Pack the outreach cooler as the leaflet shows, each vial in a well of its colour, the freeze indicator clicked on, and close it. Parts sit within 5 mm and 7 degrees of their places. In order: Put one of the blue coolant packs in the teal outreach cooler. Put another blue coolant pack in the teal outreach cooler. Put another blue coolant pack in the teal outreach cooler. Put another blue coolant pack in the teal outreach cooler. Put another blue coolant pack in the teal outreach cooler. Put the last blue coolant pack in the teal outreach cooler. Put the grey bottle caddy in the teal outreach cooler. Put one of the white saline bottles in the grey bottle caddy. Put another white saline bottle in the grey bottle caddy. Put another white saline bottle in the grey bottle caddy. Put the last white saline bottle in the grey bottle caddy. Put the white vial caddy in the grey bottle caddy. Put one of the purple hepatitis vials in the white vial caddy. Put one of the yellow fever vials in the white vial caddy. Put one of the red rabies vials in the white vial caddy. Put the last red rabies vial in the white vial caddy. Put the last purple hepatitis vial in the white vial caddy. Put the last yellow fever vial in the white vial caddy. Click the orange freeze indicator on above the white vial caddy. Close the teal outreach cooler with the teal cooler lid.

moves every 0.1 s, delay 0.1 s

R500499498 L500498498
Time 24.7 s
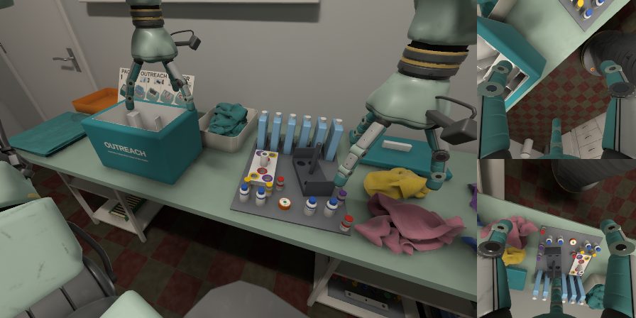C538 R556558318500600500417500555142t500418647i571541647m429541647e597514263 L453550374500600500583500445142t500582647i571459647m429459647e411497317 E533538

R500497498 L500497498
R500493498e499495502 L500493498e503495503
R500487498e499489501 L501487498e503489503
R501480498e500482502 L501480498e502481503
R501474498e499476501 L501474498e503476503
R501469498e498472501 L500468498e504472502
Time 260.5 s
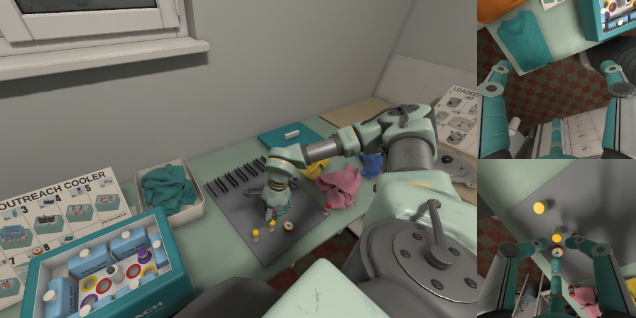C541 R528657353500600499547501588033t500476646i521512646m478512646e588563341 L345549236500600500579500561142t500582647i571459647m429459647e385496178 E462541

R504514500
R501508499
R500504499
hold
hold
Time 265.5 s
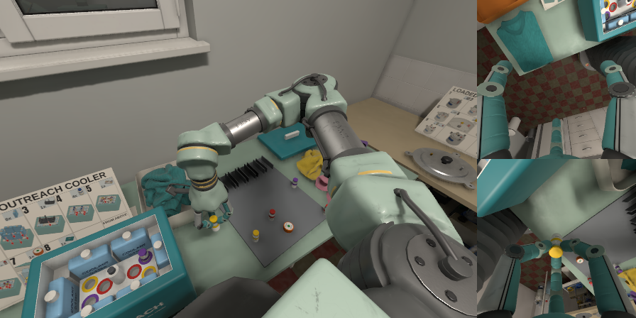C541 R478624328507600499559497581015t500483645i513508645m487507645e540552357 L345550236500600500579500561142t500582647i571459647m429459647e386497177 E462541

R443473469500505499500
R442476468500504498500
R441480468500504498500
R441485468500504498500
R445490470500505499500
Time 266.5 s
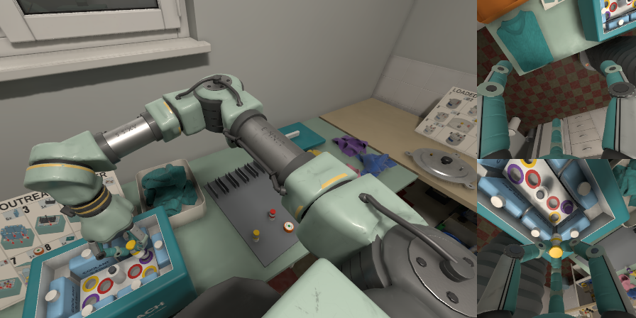C541 R436618306511599498568494573015t500483645i513508645m487507645e490548344 L346550236500600500579500561142t500582647i571459647m429459647e387496178 E462541

R500540499
R502538500
R502531500500500500500
R502523499
R501515499
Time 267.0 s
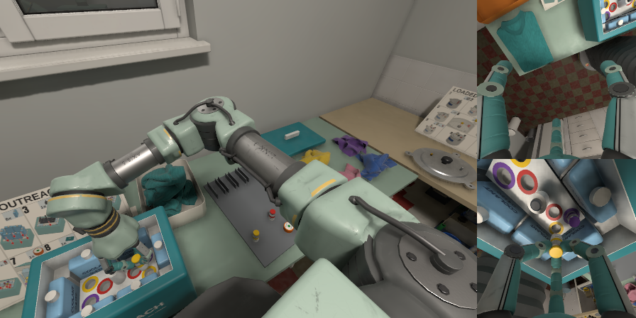C541 R435634306511599497568494573015t500483645i513508645m487507645e487560342 L346550236500600500579500561142t500582647i571459647m429459647e386496177 E462541

R501508499
R501505500i488491493
R502502500
R502501500
R502500500
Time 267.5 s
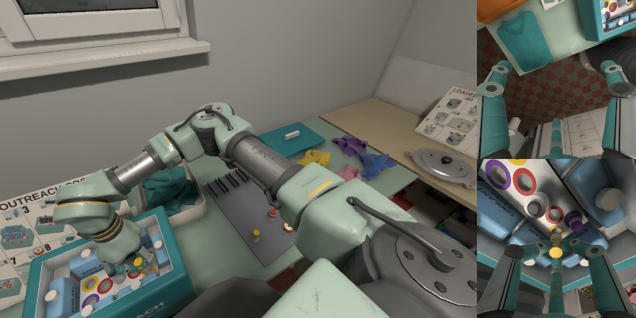C541 R435637306511599497568494573015t500483645i514507645m488507645e487562342 L346550236500600500579500561142t500582647i571459647m429459647e386496177 E462541

hold
hold
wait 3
R503499500
hold
hold
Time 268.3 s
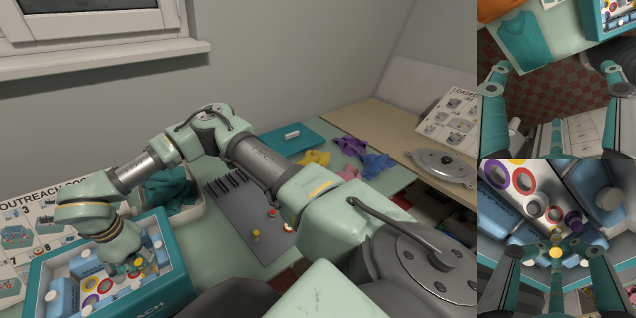C541 R435637306511599497568494573015t500483645i514507645m488507645e487562342 L346550236500600500579500561142t500582647i571459647m429459647e386496177 E462541

hold
hold
R503505500499500502500
R503511501498501503500
R503514501
R502513500
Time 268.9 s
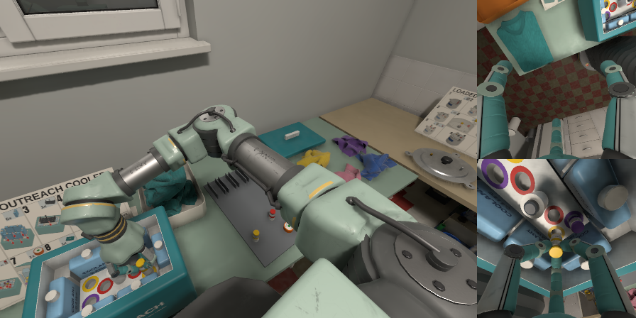C541 R435640306509599496568496573015t500483645i514507645m488507645e488563343 L346550236500600500579500561142t500582647i571459647m429459647e386496178 E462541

R502512500
R502511499
R502510499
R502509499
hold
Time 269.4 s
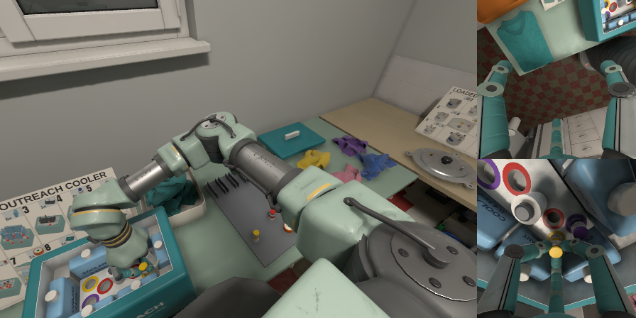C541 R435645306509600496569497572015t500483645i514507645m488507645e489568343 L346550236500600500579500561142t500582647i571459647m429459647e386496177 E462541

hold
hold
Rt500511495i488493494m511494494
hold
hold
hold
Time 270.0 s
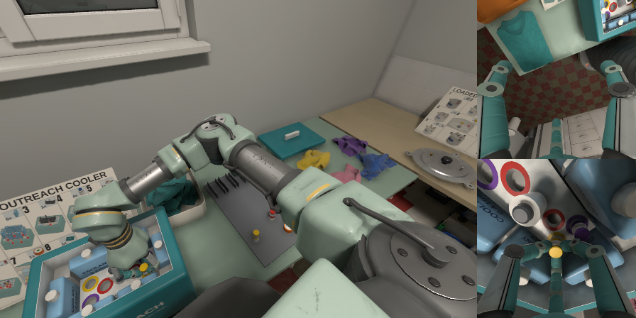C541 R435646306509600496569497572015t500483645i513507645m487507645e489568343 L346550236500600500579500561142t500582647i571459647m429459647e386496178 E462541

Rt500509496i490493495m510494495
Rt500504498i496497498m504498498
Rt500499500i501500500m499500500
Rt500498500i502501500m499501500
Rt500497500i503502500m497502500
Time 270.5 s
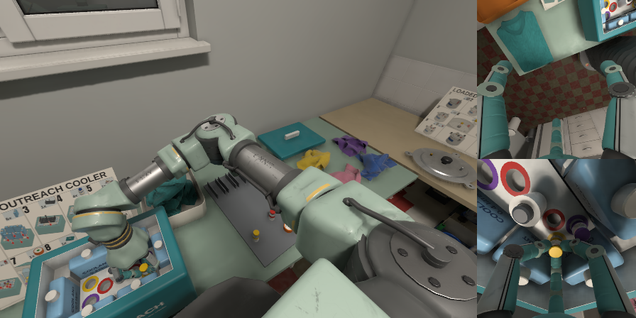C541 R435646306509600496569497572018t500481646i514508645m486507645e489568343 L346550236500600500579500561142t500582647i571459647m429459647e386496178 E462541

R503500500t500497500i504502500m496503500
hold
Ri504502501
Ri504502501m494504501
Rt500501500i504502501
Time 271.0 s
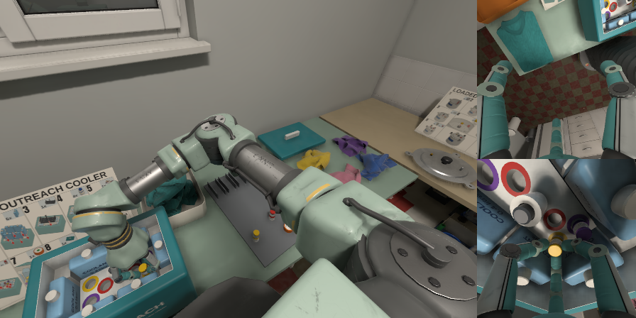C541 R435646306509600496569497572020t500478646i515509645m487507644e489568343 L346550236500600500579500561142t500582647i571459647m429459647e387496178 E462541

Ri505502501m493505502
R503498500i505502501m492505502
R503495500m492505503
R504489500m491506503
R504483500i503501501
